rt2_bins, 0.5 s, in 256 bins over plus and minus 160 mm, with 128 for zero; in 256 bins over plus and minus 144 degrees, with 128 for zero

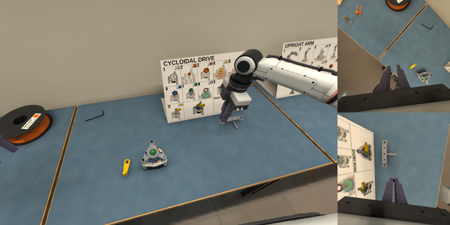R 501 -304 104, 1 -1 -100, -100 5 -1, 7. L 330 310 305, 0 0 -100, 82 -58 0, 21. Base. Head -9 48. Camera 148 -12 575, 66 -10 -74, -15 -99 0

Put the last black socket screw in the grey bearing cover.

0 98 191 133 128 128 171 245 128 128 128 128 128 128 213 128 128 128 128 128
